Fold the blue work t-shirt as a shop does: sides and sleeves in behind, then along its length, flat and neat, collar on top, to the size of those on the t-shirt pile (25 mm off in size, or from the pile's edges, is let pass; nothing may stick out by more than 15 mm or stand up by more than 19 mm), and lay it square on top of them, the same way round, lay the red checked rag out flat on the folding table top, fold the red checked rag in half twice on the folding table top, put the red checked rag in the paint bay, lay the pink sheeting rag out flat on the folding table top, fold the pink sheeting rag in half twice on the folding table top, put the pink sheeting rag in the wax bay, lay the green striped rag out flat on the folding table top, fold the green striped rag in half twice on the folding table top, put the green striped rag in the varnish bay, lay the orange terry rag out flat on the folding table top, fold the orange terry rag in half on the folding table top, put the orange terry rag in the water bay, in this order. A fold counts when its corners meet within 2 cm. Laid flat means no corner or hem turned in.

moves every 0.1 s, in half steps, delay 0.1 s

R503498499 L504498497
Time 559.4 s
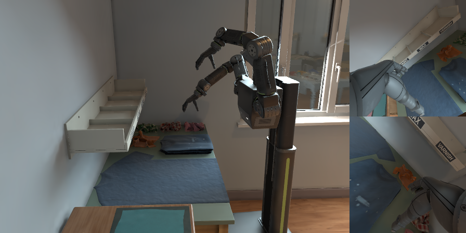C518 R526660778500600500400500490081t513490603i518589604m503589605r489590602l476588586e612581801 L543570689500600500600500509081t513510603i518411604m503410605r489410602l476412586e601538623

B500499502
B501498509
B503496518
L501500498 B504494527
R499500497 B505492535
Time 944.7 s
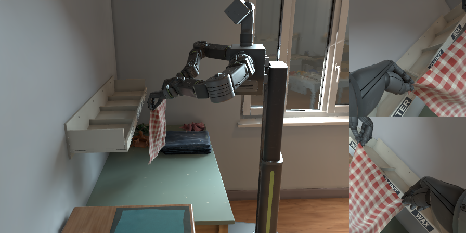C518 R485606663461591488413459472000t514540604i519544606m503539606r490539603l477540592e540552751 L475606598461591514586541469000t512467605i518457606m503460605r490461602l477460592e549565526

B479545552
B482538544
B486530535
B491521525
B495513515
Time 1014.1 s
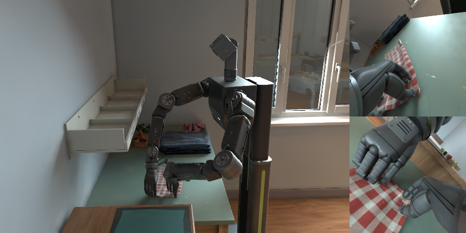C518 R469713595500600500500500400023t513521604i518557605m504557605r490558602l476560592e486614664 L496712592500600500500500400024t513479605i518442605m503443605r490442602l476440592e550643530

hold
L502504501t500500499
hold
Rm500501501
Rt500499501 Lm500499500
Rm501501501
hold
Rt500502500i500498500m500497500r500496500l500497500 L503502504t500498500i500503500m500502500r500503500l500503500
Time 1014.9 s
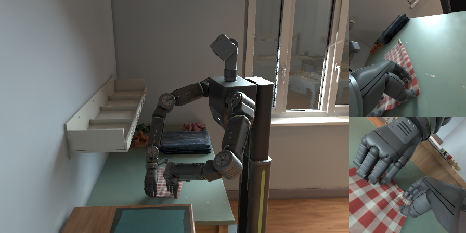C518 R469713595500600500500500400023t513522605i517557605m504557606r490558603l476560592e486614664 L496713592500600500500500400024t513479604i518442605m503442605r490442602l476440592e550643530

R502504505t500506500i500496500m500495500r500494500l500495500 L502502505t500496500i500505500m500504500r500505500l500505500
R502502510m500494500l500495500 L502502510i500505500m500504500r500505500l500505500
R501502512t500506500i500496500m500495500r500494500l501494500 L501502512t500496500i500506500m500504500r500505500l501505500
R500504513t500507499i500496500m500494499r500494500l501494500 L500504513t500496500i500506499m500504500r500505500l501505500
R500504513t500507499i500495500m500494499r500494500l500494500 L502504514i500506500m500504500r500505500l500505500
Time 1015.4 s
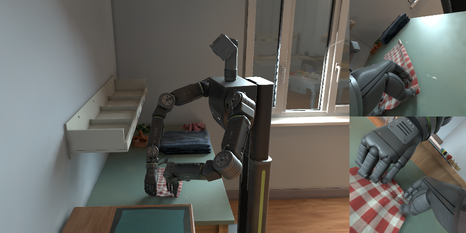C518 R469713596500600500500500400014t512526605i517553605m503552606r490550603l477553592e486614665 L496713593500600500500500400016t512477604i518448606m503448605r489449602l477447592e550643531

R500504513t500507499i500495500m500494499r500494499l500495500 L503504512t500495500i500506500m500504500r500505500l500505500
R501502512i500494500m500495500r500494499l500495500 L502502510t500499500i500505500m500504500r500505500l500505500
Rt500506500i500493500m500495500r500494500l500494500 Li500507499m500505500r500506500l500505500
R502504505i500498499m500494500r500495500l500494500 Li500507499m500505500r500506500l500505500
Rt501507500m500493500r500496500l500494500 Li500507499m500505500r500506500l500505500
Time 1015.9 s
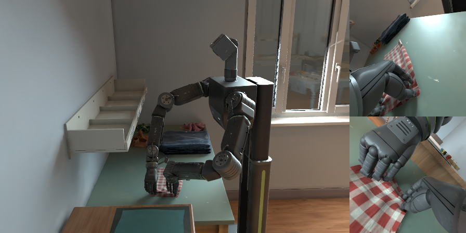C518 R469713598500600500500500400004t511531606i518549606m503546607r490540602l476543592e485614667 L496713595500600500500500400012t512479605i518455606m503455605r489458603l477455592e550644531

Rt501508499m500497499 Li500507498m500505500r500505500l500505500
Rt502508498i500495499m501497498r500499500 Lm500505500l500504500
Rt502511496i500491499m501497498 Lm500505500
Rt502514494i499489498m501496498 Lt501490498m500500499
R503502504i499492497m500496498 Lt502484496i499503499m500501498
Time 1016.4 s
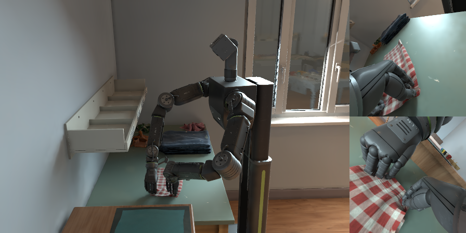C518 R469713598500600500500500400000t513540604i518545606m504543605r490539602l477540592e485614667 L496713595500600500500500400005t512478605i518462604m503460605r489462603l476460592e550644531

Rt501511496i499492497r500499500 Lt502481495i499505498m500502498
Rt502510496m500496499
hold
Li499505498m501503499
Rt502511495m500496498 Lt502490497
hold
Li500506497
R501500503 Lm500504498
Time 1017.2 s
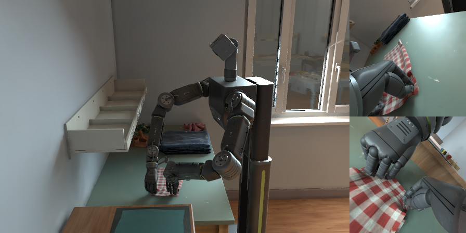C518 R469713598500600500500500400000t512540603i518545606m503542605r490538602l477540592e485614667 L496713595500600500500500400000t512468603i517462604m504460605r489462603l476460592e550644531

R501498503 L503498504
R500492504 L503492504
R502486505 L502484505
R501478507 L502476505
R503472508 L501472507
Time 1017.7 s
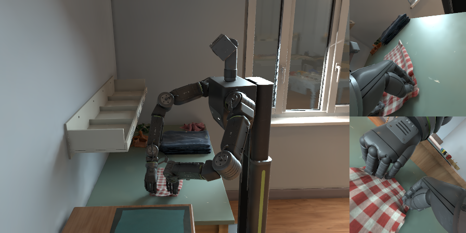C518 R469712598500600500500500400000t512541603i518545606m503542605r490538602l477540592e485612667 L496712595500600500500500400000t512466603i519461604m503462604r489462603l476460592e550643530

R503470508 L501470507
R502500501 L502500501
hold
Rt502508497i499492497r500504500l500504500 Li498504498m501500500r500496500l500496500
L501502503
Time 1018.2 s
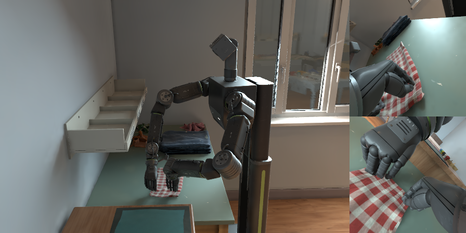C518 R469710598500600500500500400000t512540603i518545606m503542605r490538602l477541592e485611667 L496710595500600500500500400000t512466603i519461604m503462604r489461602l476459592e550643530

R503498504m501497499
Ri500493497 Lm500501499
Rt502508497
hold
Rt502509496i499493497m500497498
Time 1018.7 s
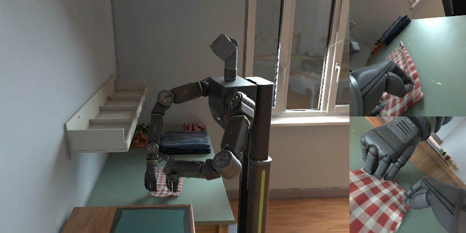C518 R469710598500600500500500400000t512540603i518545606m503541605r490542602l476544592e484611667 L496710595500600500500500400000t512466603i518460605m504461604r489458603l476456592e550643530

hold
Rt502510496i499492497
Rt502511495i499491497
Rt501507497i499494498m500499499r500503500l500502500 L502498501t501495498i499503499m500498500r500498500l500498500
R502494501t501495500i500503499m500508500r500510501l499505500 L502494501t501504500i500493501m499489501r500491500l499493501
R500490500t500481501i500513500m500514500r500514500l500516500 L500490500t500513501i500485501m499481501r500486501l500486500
R500484496t501479502i500514500m500517501r500516500 L499486497t500516502i501482501m500485501r500484500l500487500
R500482491t500483501i500512500r500510499 L501486494i500486500m500488501
R500484485t500491500m500507500r500506500l501506499 L501486489i500492500m500494500r500494499l501493500
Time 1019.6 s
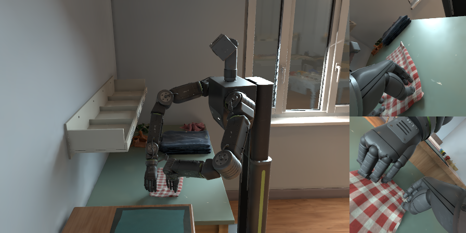C518 R469708597500600500500500400024t513521605i518559606m503558606r489559602l476559592e484609667 L496708595500600500500500400024t512479604i518442606m503443605r489441603l476442592e550642530

R500490480e505504489 L500492485
R501498478 L499498484
R503508484l500501500 L500510487
R502518490 L499518493
R504522497 L501524498
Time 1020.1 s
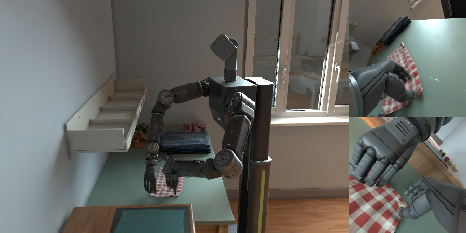C518 R469709594500600501500501400030t513518604i518561605m503561605r489561602l477563591e486611664 L495709592500600500500500400030t512482605i518439606m503439605r489439602l477438592e551641529

R502522501 L501524503
R501520503 L501520503
R501514503499500502500e503526508 L501514503
R502510501e503522504 L502508501
R501504503 L504504502
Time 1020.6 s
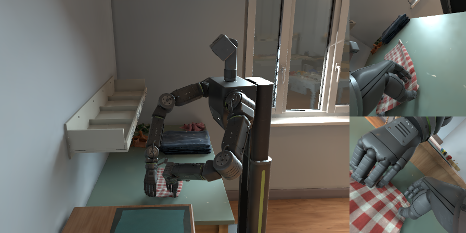C518 R469713593500600500500500400030t513518604i518561605m503561605r489561602l477563591e486616665 L495713591500600500500500400030t512482605i518439606m503439605r489439602l477438592e550643530

hold
Li500500499
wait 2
L501500503
hold
R502502501 L501502503i499500501
R502504501 L501504503
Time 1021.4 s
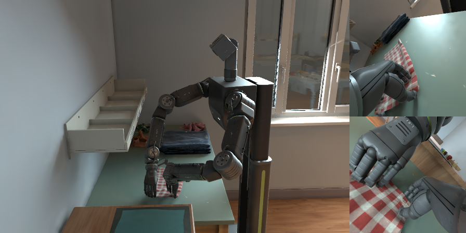C518 R469713593500600500500500400030t513518604i518561605m503561605r489561602l477563591e487616665 L495713592500600500500500400030t512482605i518440605m503440605r489439602l477438592e551643530

R502506501 Lm501499501
R501508503 L502506501
R501506503
Li500498500
Rt500500501
hold
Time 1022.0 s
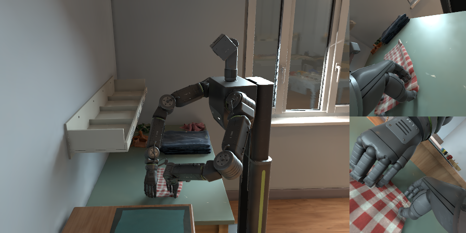C518 R469713593500600501500501400030t513518605i518561605m503561605r489561602l477563591e487616664 L495713592500600500500500400030t512482605i517440605m504440605r489439602l477438592e551643530

hold
Li500498501
Lm500498501
Li501497501
hold
Rt500501500r500499500l500499500 Lt500499500i501499500m500499501r500501500l500499500
R502506505t500506500i500496500m500495500r500495500l500494500 L501506503t500494500i500505500m500505500r500505500l500503500
R502506510 L501506507
R501506512i500495500m500495500r500494500l500495500 L502506510t500494500i500505500m500505500r500505500
R500506513t500506500i500495500m500495500r500494500l500495500 L502506510t500495500i500505500m500505500r500505500l500505499
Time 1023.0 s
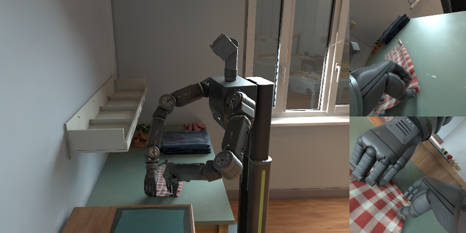C518 R469713595500600501500501400021t513523605i518557605m503556605r489555602l477557592e486616665 L495713593500600500500500400020t512477605i518445605m504445605r489445602l477440592e550644531

R502506514t500505500i500495500m500495500r500494500l500495500 L502506510t500495500i500505500m500505500r500505500
R502506514t500505500i500495500m500495500r500494500l500495500 L502506510t500494499i500505500m500505500r500505500l500505500
R503504512t500505500i500495500m500495500r500494500l500495500 L500506509t500493499i500505500m500505500r500505500l500505500
Rt500504500i500494500m500495500r500494500l500495500 Lt501493499i500505500m500505500r500505500l500505500
R502506505t500504500i500494500m500495500r500494500l500495500 Li500505500m500505500r500505500l500505500
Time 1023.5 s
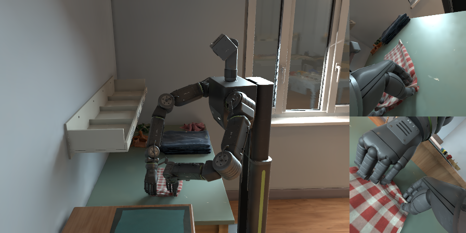C518 R469713596500600500500500400008t512530604i518552606m503549605r489546603l476550592e486615667 L495713594500600500500500400010t512473605i518451605m504451605r489452602l477448592e550644531

Rt500504500i500493499m500495500r500494500l501495500 L502506501t500498500i500506500m500505500r500505500l500505500
R501506503t500505500i500493499m500495500r500494500l501495500 Lt500499500i500506500m500505500r500505500l500505500
Rt500506500i499497499m500495500l500495500 Li500502499m500505500r500506500l500505500
Rt500501500m500494500r500497499l500495500 L503506499i500501499m500505500r500506500l500505500
Rt500504499i499497499m500498499l500496500 Li500500499m500506500l500505500
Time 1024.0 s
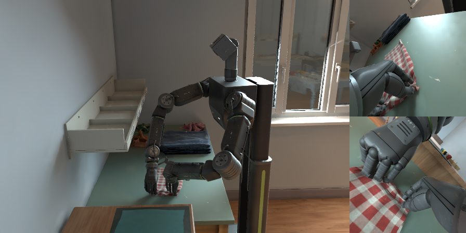C518 R469713597500600500500500400001t512532606i518548606m503543606r489539603l476542592e485615667 L495713595500600500500500400005t512473605i518455606m504457606r489460603l476455592e550644531

R499506502t501510497i500492498m501497498 Lt501494498i500505498m500501499l501505500
Rt502515494i500490497m501496497 Lt502488497i500509497m500502498
Rt502518493i499489496m501495497 Lt502483495i499511496m500502498
Lt503482494m500503498l500501500
L502504501t503484495m500503499
Lt503484495
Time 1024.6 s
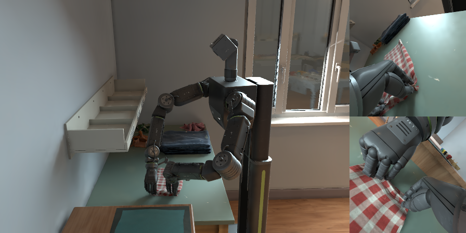C518 R469713597500600500500500400000t513533605i517546606m504543606r489538602l477540592e485615667 L495713594500600500500500400000t511471605i517459605m503459605r489462602l477460592e550644531

R502504501
R502500501 L501500503
R501496503 L501496503
R500488504 L502488505
R501480507 L503480508
R505472509i500491497 L505472509
R507468510t501516494 L505466509
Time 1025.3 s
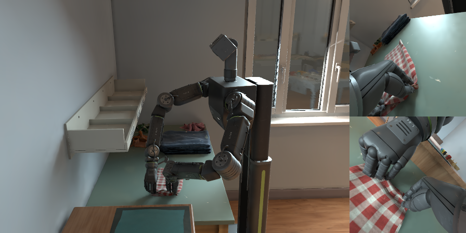C518 R469711597500600500500500400000t513533605i517545605m504544606r489538602l477540592e484612668 L495711595500600500500500400000t511471605i517459605m503459605r489462603l477460592e550643531

R505468509e491478514 L503468508
R503472508 L501472507i499509496
R501478507 L501478507
R500482504 L501482507
hold
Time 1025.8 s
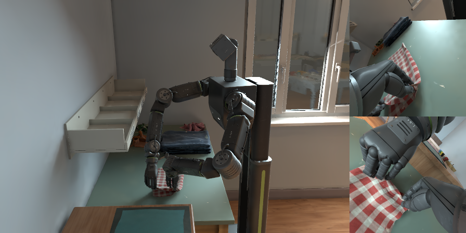C518 R469705599500600500500500400000t513533605i517545606m504544606r489538602l477540592e483607670 L496705596500600500500500400000t511470605i516458605m503458605r489461603l477460592e550642529

hold
hold
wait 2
R502502501 L502502501
R502504501 L502504501
R503510499 L501510498
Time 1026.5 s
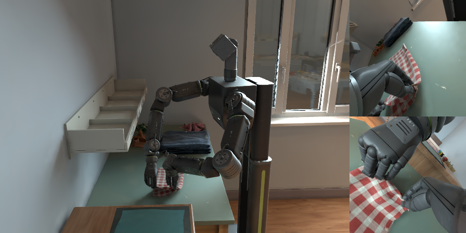C518 R469705598500600500500500400000t513533605i517545606m504544606r489538602l477540592e483607670 L496705596500600500500500400000t511470605i516458605m503458605r489461603l477460592e550642529

R503514499 L500514496
R502518496e504532502 L501520494
R500520496 L501522494
R500520496 L501522494
R502518496 L501520494
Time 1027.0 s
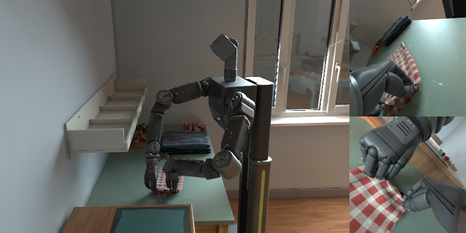C518 R469709597500600500500500400000t513533605i517545606m504544606r489538602l477540592e484612670 L495709595500600500500500400000t511470605i516458605m503458605r489461603l477460592e550643530

R503514499 L500514496
R503510499 L501510498
hold
L502502501
hold
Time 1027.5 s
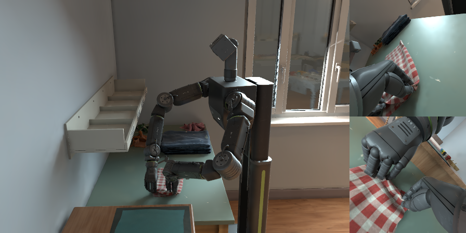C518 R469711597500600500500500400000t513533605i517545606m504544606r489538602l477540592e484615670 L495711594500600500500500400000t511470605i516458605m503458605r489461603l477460592e550643531

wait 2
R501496503
Rt500507497i500499499m499502499r499508502l498506501e499510511
R501492503498500499500t500490500i500513501m499511500r498517502l497519502
R501490503t500478500i500521500m500520500r500525501l499525501
R501486503t500475500m500518500r501521499l502524499
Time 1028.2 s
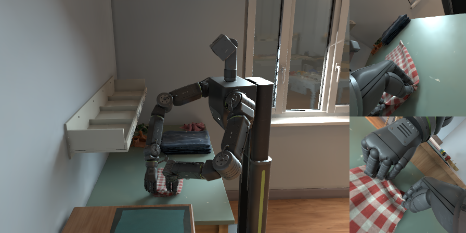C518 R469710597500600500500500400025t513521605i517559606m503557606r488557604l474560594e484615671 L495711594500600500500500400000t511470605i516458605m503458605r489461603l477460592e550643531

R501482503t500483500i500514499m501513500r501512499
R501480503m500508499r501508499l502508498
R499480502t500498500l501503499
R502482501i500501500
R499484502m500501500
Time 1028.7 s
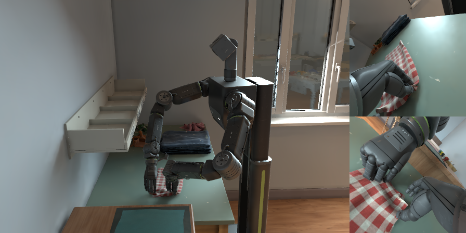C518 R469706597500600500500500400047t513509605i518569605m503568605r489569602l477571591e483612672 L495711594500600500500500400000t511470605i516458605m503458605r489461603l477460592e550643531

R501488503
R501492503
R504494502
hold
hold
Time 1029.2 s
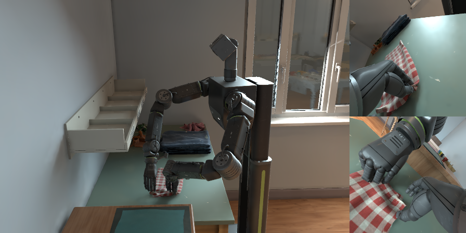C518 R469705597500600500500500400047t513509605i518569605m503569605r490569602l477571591e483610672 L495711594500600500500500400000t511470605i516458605m503458605r489461603l477460592e550643531

hold
R503500499t500503500i500497500m500497500r500497500l500496500e501512503
R505504498t500505500i500495500m500495500r500495500l500495500e502514501
R511508496503500499500e504516497
R513512495i500498500m500499500
R514518493t500508499i500496500m500498500
